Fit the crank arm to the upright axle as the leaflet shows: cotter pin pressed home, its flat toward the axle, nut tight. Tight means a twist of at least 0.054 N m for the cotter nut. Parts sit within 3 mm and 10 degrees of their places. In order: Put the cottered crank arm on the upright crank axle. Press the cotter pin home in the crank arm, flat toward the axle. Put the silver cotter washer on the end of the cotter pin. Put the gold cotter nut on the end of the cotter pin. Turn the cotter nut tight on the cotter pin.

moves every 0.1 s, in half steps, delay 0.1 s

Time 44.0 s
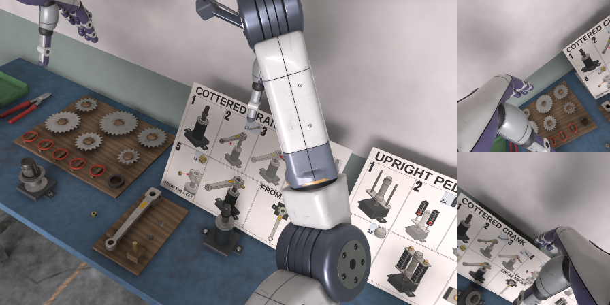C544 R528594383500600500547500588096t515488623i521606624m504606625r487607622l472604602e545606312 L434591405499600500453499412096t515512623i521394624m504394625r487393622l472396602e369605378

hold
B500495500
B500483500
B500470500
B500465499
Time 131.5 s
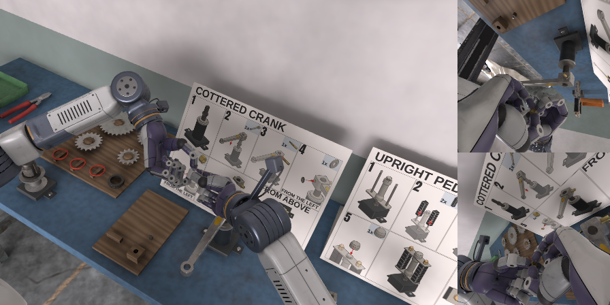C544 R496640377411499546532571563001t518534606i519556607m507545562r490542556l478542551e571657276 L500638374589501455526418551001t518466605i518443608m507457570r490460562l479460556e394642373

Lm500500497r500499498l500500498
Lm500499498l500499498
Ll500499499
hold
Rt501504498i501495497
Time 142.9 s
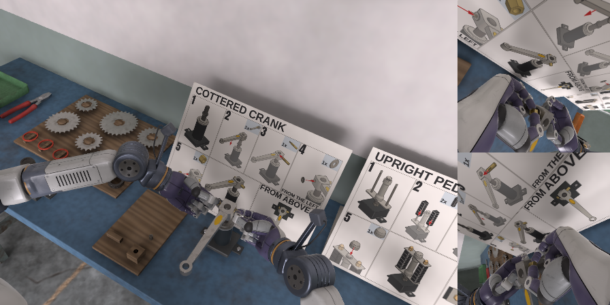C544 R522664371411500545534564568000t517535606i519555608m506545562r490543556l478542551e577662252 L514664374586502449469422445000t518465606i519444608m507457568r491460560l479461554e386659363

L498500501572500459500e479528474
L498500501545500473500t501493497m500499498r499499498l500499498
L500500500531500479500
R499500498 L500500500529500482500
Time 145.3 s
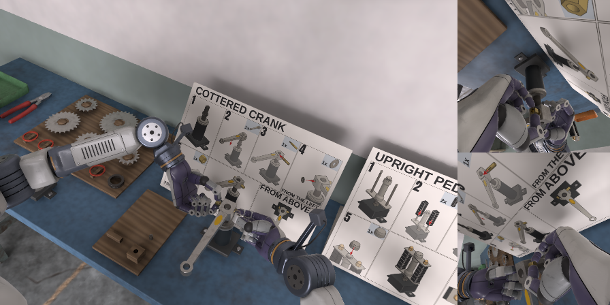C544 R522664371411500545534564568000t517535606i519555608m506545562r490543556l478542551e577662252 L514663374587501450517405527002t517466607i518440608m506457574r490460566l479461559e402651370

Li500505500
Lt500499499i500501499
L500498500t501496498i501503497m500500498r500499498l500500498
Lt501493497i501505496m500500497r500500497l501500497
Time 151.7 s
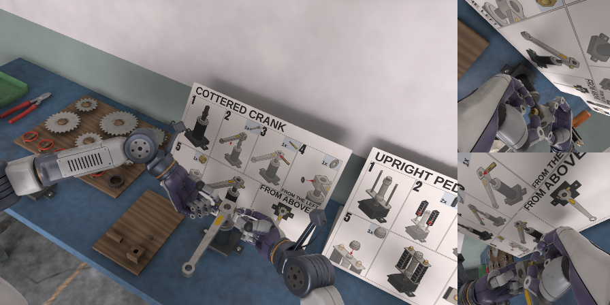C544 R522664371411500545534564568000t518535606i520555608m506545562r490543556l478542551e577663252 L514664373587501450499400495005t517468606i518438608m506457572r490461564l479461557e395654368

L502498499439500535500t500502500i500501500
L502498499475500514500t500499499i500502498r500500499
Lt501496498i501505497m500500497r500500497l500500498
Lt501494497i501506496l501500497
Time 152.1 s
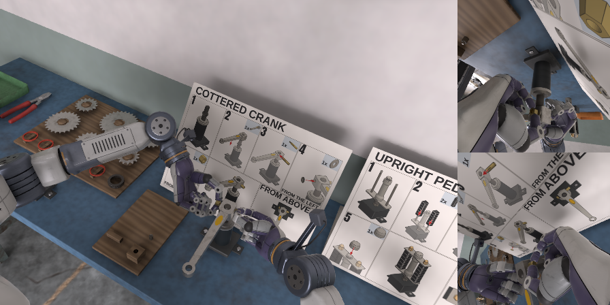C544 R522664371411500545534564568000t518535606i520555608m506545562r490543556l478542551e577663252 L514663373587501450524412540002t517467606i518442608m507457574r490460566l479461559e406651370

Lm500500497r500500497
Lt500494497i501506497m500500497r500500497l501499497
L498500501509500494500t500494498m500500497r500500497
L498502501544502474500m500500497r500500497l500500498e464502497
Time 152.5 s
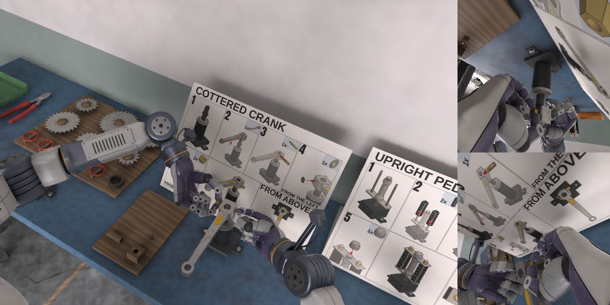C544 R522664371411500545534564568000t518535606i520555608m506545562r490543556l478542551e577663252 L514663373587501450524411539000t518465605i519443607m507457569r490460561l479460556e406651370

L500504500579502456500i501507497m500500497r500500497l500500498e436510491
L498504501596502445500e427520484
L499502503600502443500m500500497r500499498l500499498
L501502502598502444500
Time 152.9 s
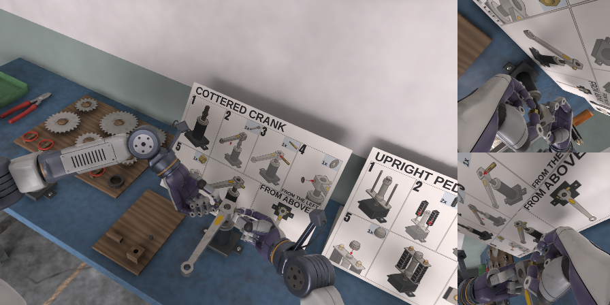C544 R522664371411500545534564568000t518535606i520555608m506545562r490543556l478542551e577663252 L514664373586501449493401485000t518465606i519444608m507457566r490460558l479460553e395653368

L501500502599502441500
L501500502599502441500m500499499r499499499l500499499
L500500500593500446500e466538464
L498498501571500457500e479522478
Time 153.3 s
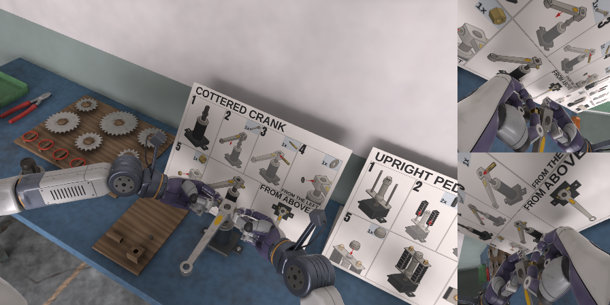C544 R522664371411500545534564568000t518535606i520555608m506545562r490543556l478542551e577663252 L515664374586503449458446427000t518465606i519443608m507456564r490458557l479459552e384662361

L500498500550500469500m500499499r500499499e488506492
L502498499540500476500e494486507
L502498499538502476500e497450531
L500498500535500480500t500495497i501505497e502438538
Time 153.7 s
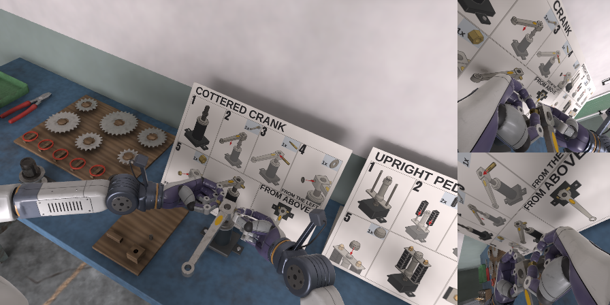C544 R522664371411500545534564568000t518535606i520555608m506545562r490543556l478542551e577662252 L515664374586502450450488414001t518465606i518443608m507455563r490458556l478458551e381663359

L498498501521500487500t500498499i500502499e504462522
L500498500504500499500t500501500i500499500
L501498497481500512500t500503500i499497500
L501498497463500521500t500504501i499496500e499562464
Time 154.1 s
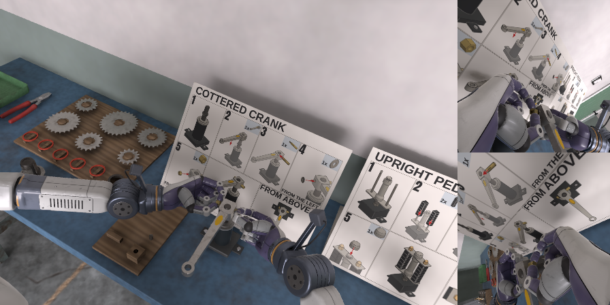C544 R522664371411500545534564568000t518535606i520555608m506545562r490543556l478542551e577663252 L515664374586503450450500414003t517466606i518442608m507455563r490457556l478458551e381655364

L497502497456500524500e502542473
L498500501456498526500t500501500e505516491
L497500499444498533500t500499499i500498500m500501505r500502504l500501501e514502503
L499500498423498545500m500502507r500501504l500502505e524484518
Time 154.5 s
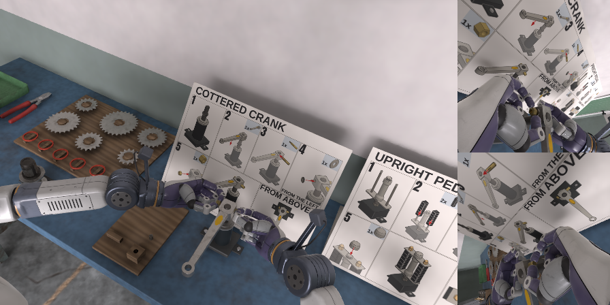C544 R522664371411500545534564568000t518535606i520555608m506545562r490543556l478542551e577662252 L515664374586502449454463419008t517469607i518439608m507455563r490458556l478458551e381664359

L499498498407498554500i500499500m500502508r500500505l500501504e537466533
L499498498402498558500m500500506r500501505l500501502e546458540
L499498496402500556500m500499504r500501505l500500502e556458538
L499496496402500556500t500499500i500501500m499499503r500501504l501501504
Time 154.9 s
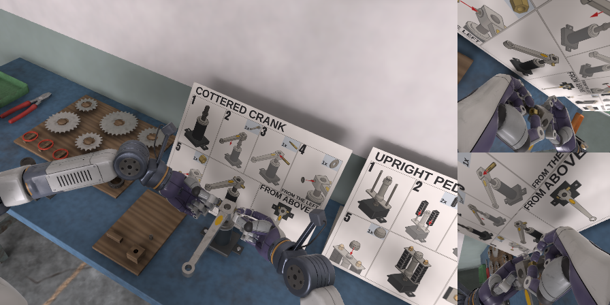C544 R522664371411500545534564568000t518535606i520555608m506545562r490543556l478542551e577663252 L514663373587501450481409464006t517468606i518437608m507457572r490459563l478460555e388659364

L499496498402500558500t500495500i500505500
L500496500401500559500m500500501
L502496499424500543500i501505500
L502498499465500520500t500502500i500501499
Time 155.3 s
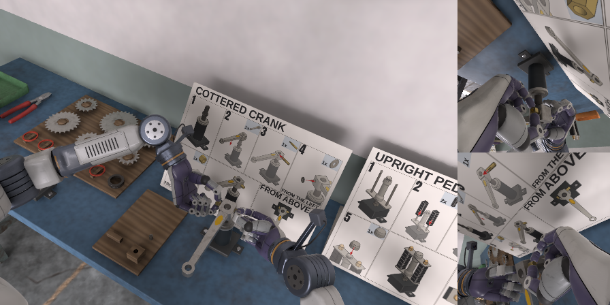C544 R522664371411500545534564568000t518535606i520555608m506545562r490543556l478542551e577663252 L514663373587501450520408533001t517465606i518441608m506457574r490460566l479461559e402652370

Lt501499498i501503497m500500499r500500498l500500499
Lt501496497i501505496m500500497r500500497l500500497
Li501506497r500500497l501500497
Lt500495498i501506498m500500497r500500497
Li501506498m500500497r500500497l501499498
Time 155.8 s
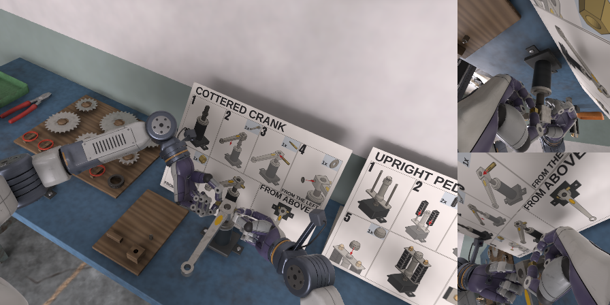C544 R522664371411500545534564568000t518535606i520555608m506545562r490543556l478542551e577663252 L515662373587501450525412540000t518464605i519442607m507456571r490460563l479461557e406651370

L500500500503500497500m500500497r500500497l500500498
L500502500533502480500t501494498i501507497m500500497r500500497l500500498
L498502501570502459500m500500497r500499497l500500498
L498502501593502446500
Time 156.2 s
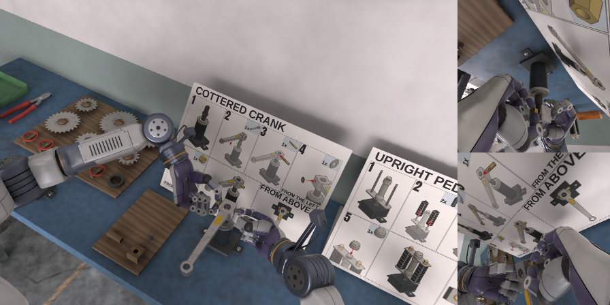C544 R522664371411500545534564568000t518535606i520555608m506545562r490543556l478542551e577663252 L515663373586501449516404524000t518464606i518443607m507456567r490460560l479461554e404652370

L499502503598502444500m500500497r500499498l500499498e427524477
L501500502598502444500e433528473
L501500502598502442500e441536465
L501500502599502441500m500499498r500499499l500499499e450544462
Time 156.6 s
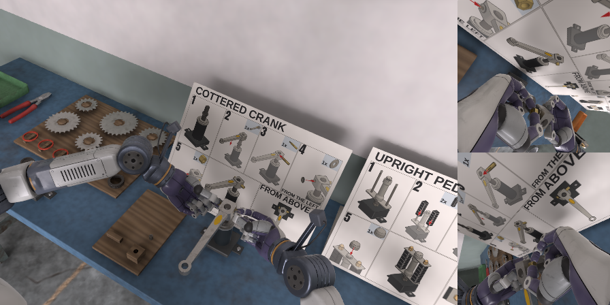C544 R522664371411500545534564568000t518535606i520555608m506545562r490543556l478542551e577662252 L515664373586502449476414455000t518464606i518443608m507456564r490459557l479460552e390657365

Rt502506498 L501498502596500443500e464544463
L501498502573500456500e478532472
L500498500549500472500r499499499l500499500e490516485
L500498500533500480500e496502495
